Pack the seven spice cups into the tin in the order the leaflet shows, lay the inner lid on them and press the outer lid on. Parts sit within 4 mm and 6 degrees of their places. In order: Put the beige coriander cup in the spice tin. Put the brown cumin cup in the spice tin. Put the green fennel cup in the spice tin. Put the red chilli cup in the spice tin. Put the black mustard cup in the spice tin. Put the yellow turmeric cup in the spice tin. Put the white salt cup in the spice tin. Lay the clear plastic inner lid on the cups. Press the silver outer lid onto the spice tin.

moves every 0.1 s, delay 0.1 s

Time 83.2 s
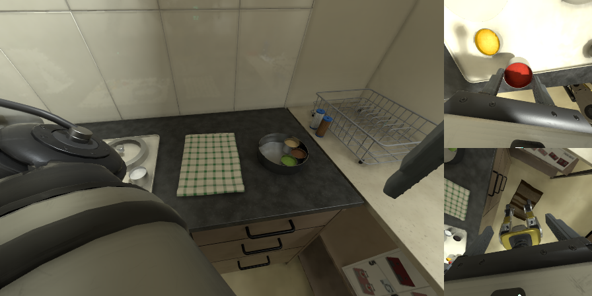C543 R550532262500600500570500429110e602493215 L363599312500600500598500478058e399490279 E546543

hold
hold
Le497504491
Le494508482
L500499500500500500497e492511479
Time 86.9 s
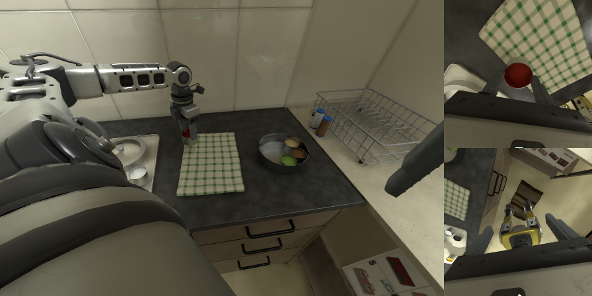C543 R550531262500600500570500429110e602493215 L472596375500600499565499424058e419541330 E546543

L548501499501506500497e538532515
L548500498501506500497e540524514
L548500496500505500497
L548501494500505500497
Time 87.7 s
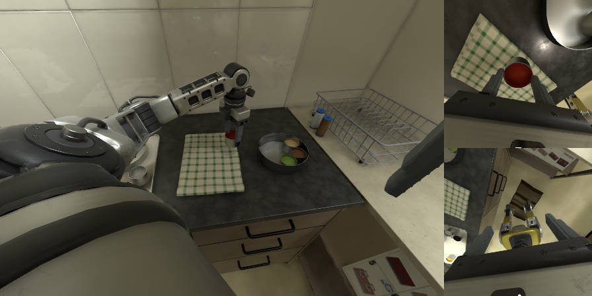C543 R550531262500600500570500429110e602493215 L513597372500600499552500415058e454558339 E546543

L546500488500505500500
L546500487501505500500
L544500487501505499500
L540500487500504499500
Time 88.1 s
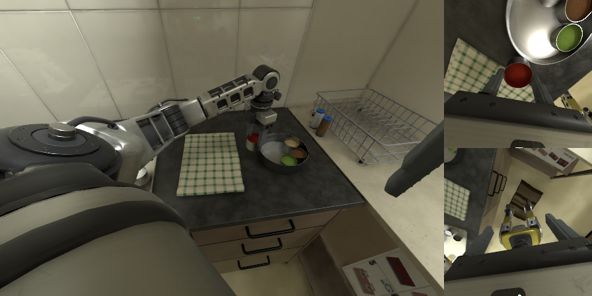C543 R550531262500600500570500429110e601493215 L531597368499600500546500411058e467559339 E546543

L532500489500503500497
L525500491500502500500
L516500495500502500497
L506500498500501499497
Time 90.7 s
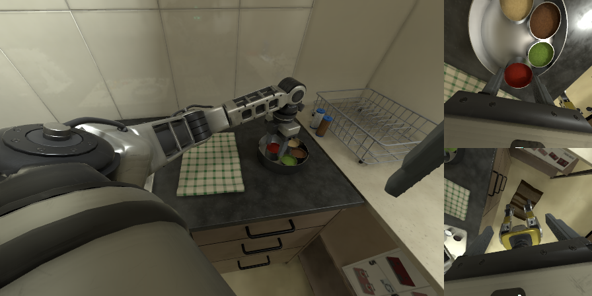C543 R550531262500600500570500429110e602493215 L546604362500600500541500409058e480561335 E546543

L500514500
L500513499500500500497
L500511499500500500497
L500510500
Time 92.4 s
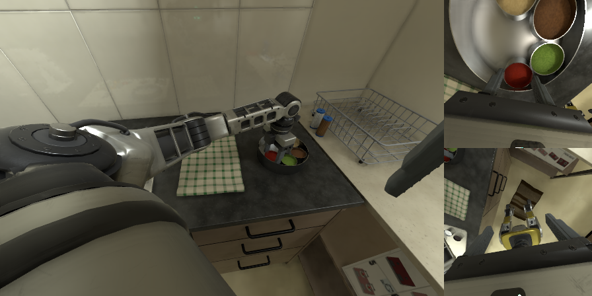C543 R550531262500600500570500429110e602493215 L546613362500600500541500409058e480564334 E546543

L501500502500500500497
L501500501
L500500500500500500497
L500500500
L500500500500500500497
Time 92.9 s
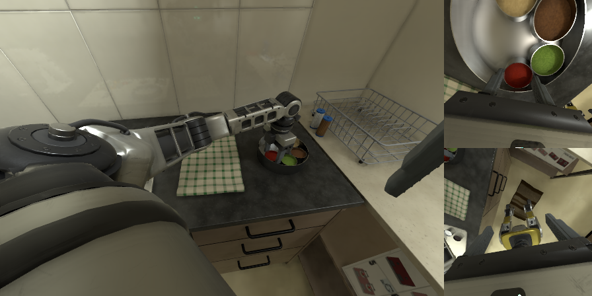C543 R550531262500600500570500429110e602493215 L546613362500600500541500409058e480564334 E546543

hold
L500500500500500500497
L500500500500500500497
L500500500500500500497
L500500500500500500497
L500500500500500500505
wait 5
L500491500
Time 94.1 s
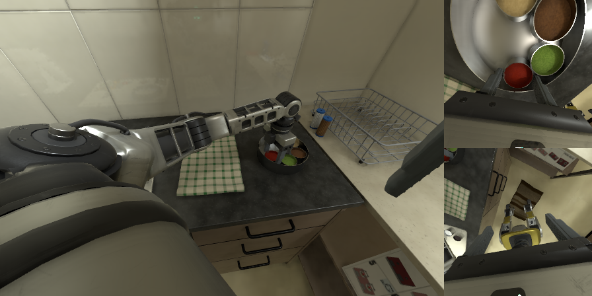C543 R550531262500600500570500429110e602493215 L546613362500600500541500409063e480564334 E546543

L499481500
L497473500
L492472499500500500509
L478480498500499500500e477495508
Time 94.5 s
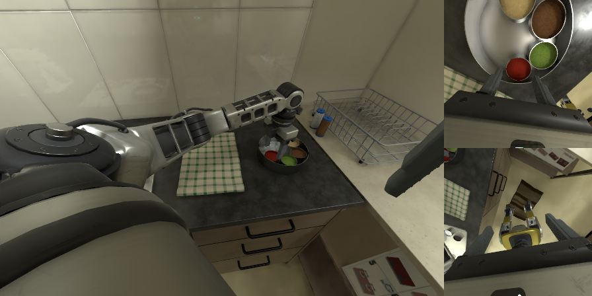C543 R550531262500600500570500429110e602493215 L545605362500600500541500409063e480562335 E546543

L463490497500498500500
L453498495499497500500
L451499493499496500500
L451499492
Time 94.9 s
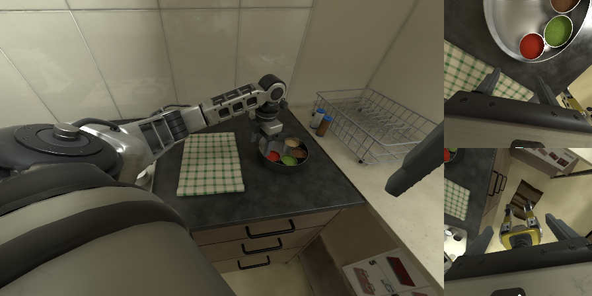C543 R550531262500600500570500429110e602493214 L529600360501600500544500410072e465561338 E546543

L451499492500497500500
L450500491499496500500
L451500490499497501500
L452500489499497501500
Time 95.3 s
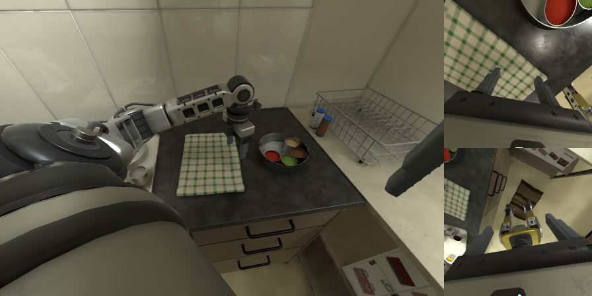C543 R550531262500600500570500429110e602493214 L508600356501600500549500413072e443560336 E546543

L452500489500497500500
L451500488500497500500
L452499487499497500500
L455499486499497500500
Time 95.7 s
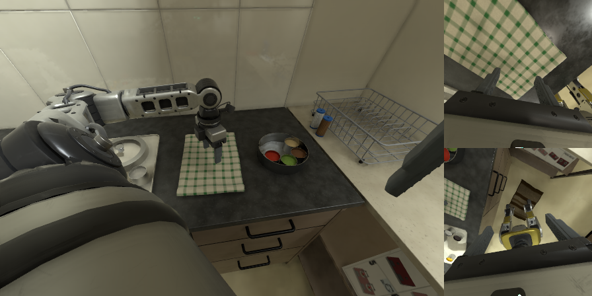C543 R550531262500600500570500429110e602493214 L485600351500600500553500415072e416538329 E546543

L456499485500497500500e480413481
L455498485500497500500e489423476
L453498485500496500500
L453499483499497500500
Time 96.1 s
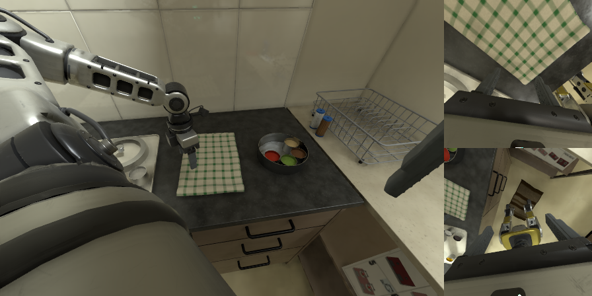C543 R550531262500600500570500429110e602493215 L468600345500600500556500417072e411511322 E546543

L453499482499497500500
L454499481500497500500
L455500480500497500500
L455499479500497501500
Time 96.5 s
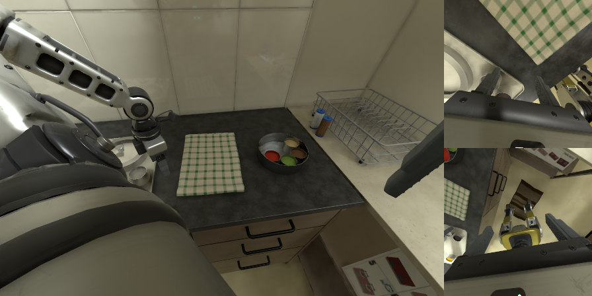C543 R550531262500600500570500429110e602493215 L446599335501600500560500420072e409489306 E546543

L456499479500497501500
L459499480500497500500
L464499481500497500500
L471500485
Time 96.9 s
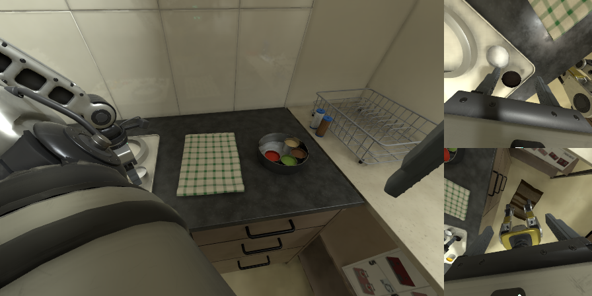C543 R550531262500600500570500429110e602493215 L428599327501600501564500423072e408482294 E546543

L478500488499499501500
L487500493
L495500498500499500500
L499500500
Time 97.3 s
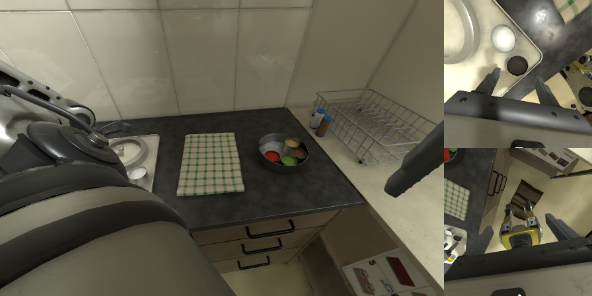C543 R550531262500600500570500429110e602493215 L422599323500600500565500424072e407482290 E546543

hold
hold
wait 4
L500504500
L500508500
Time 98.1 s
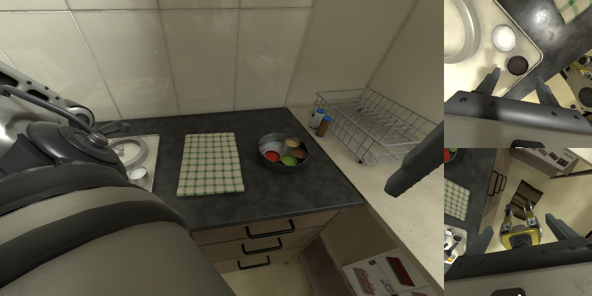C543 R550531262500600500570500429110e602493215 L422599323500600500565500424072e407481290 E546543

L500512501
L500514501
L500517500499500500500
L500518500
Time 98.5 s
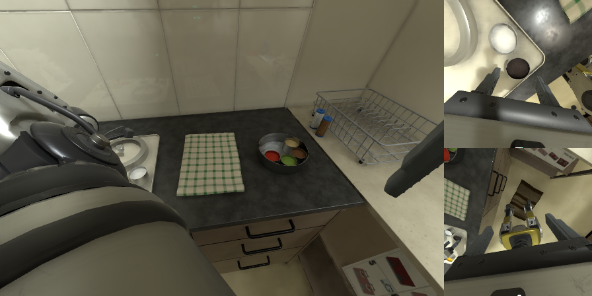C543 R550531262500600500570500429110e602493215 L422604324500600500565500424072e407484295 E546543

L499517500
L499515499
L500512500
L500509500
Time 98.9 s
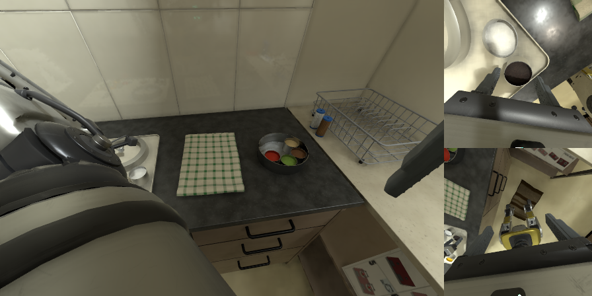C543 R550531262500600500570500429110e602493215 L422612323500600499565499424072e407489301 E546543

L500505500
hold
hold
hold
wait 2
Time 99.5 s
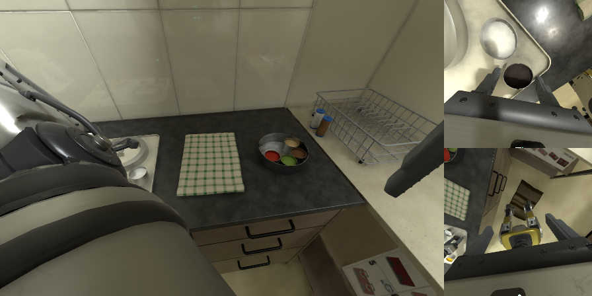C543 R550531262500600500570500429110e602493215 L422613323500600499565499424072e406491303 E546543

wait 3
L500500500500500500497
L500500500500500500497
L500500500500500500497
hold
L500500500500500500497
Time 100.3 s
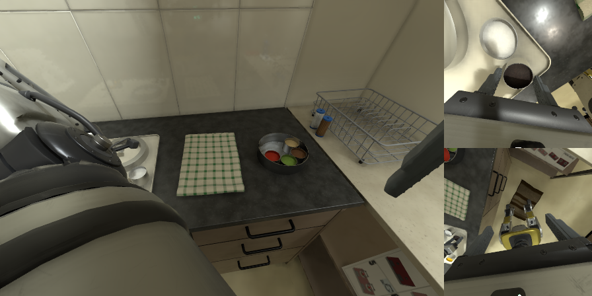C543 R550531262500600500570500429110e602493215 L422613323500600499565499424066e406491303 E546543

hold
L500500500500500500497
hold
L500500500500500500497
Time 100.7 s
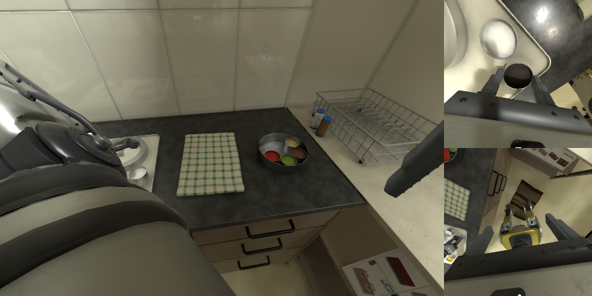C543 R550531262500600500570500429110e602493215 L422613323500600499565499424060e406491303 E546543

hold
L500500500500500500497
hold
L500500500500500500497
L500500500500500500497
L500500500500500500497
L500500500500500500497
L500500500500500500497
L500496500500500500497
L500488500500500500497
L500478500500500500497
L500470500500500500497
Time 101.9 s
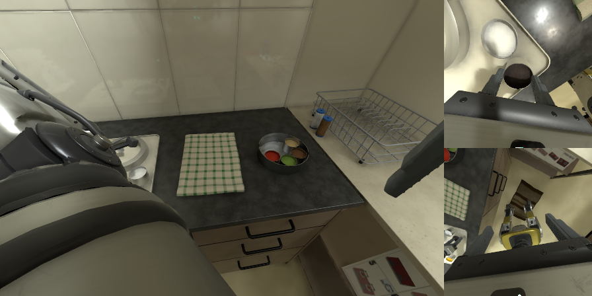C543 R550531262500600500570500429110e602493214 L422611323500600499565499424059e407489302 E546543

L503468503500501500497
L510472509500504500497
L519481517500507500497
L528492524501510500497
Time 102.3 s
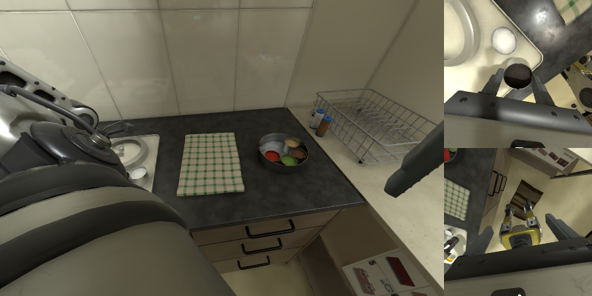C543 R550531262500600500570500429110e602493215 L424599325500600500563500422059e408482292 E546543

L533499528501512500500
L536501530500513500500
L537501530500513500500
L538501528500513500497
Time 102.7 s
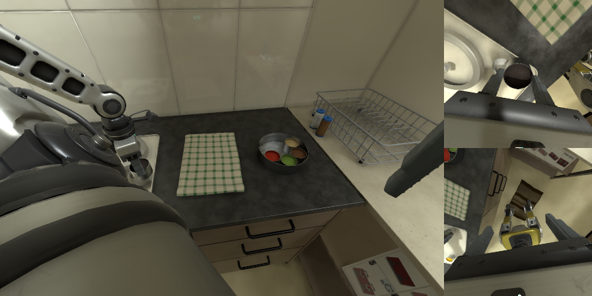C543 R550531262500600500570500429110e602493215 L439597338500600500547500412059e409488304 E546543

L538500526501513500497
L538500525501513500497
L538500525500513499497
L539501524500513499497
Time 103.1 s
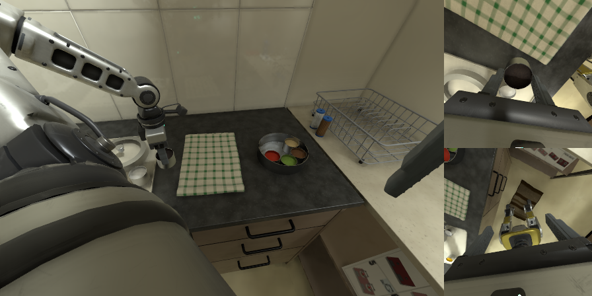C543 R550531262500600500570500429110e602493215 L455597349499600500529500404059e410500316 E546543

L540500523500513500497
L542500522501513500500
L541500520501513500497
L540500519500512500500e520584518
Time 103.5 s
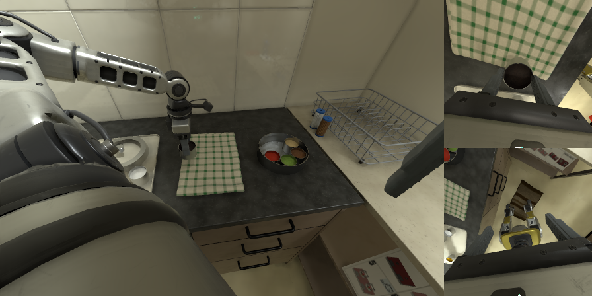C543 R550531262500600500570500429110e602493215 L471597358500600500512500401059e412517325 E546543

L540500518500512500500
L544500517501513500497
L544501515501514500500
L545501514501514500500
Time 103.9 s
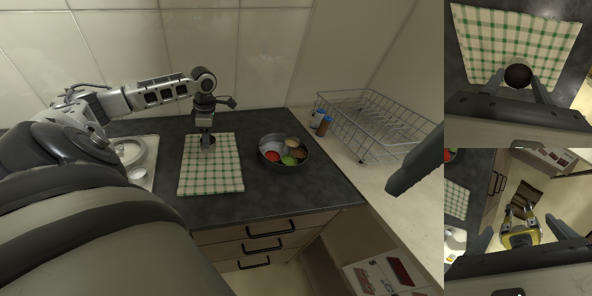C543 R550531262500600500570500429110e602493214 L488597366500600500494500400059e425548332 E546543

L545500513500513500497
L545500511500513500497
L545500510501513499497
L545501510501513499497
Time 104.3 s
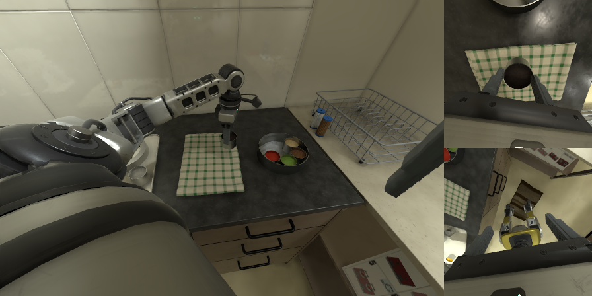C543 R550531262500600500570500429110e601493214 L509597372499600500471499404059e451558338 E546543

L545501509501513500500
L546500508501513500500
L545500506500512499500
L541500504500511499500
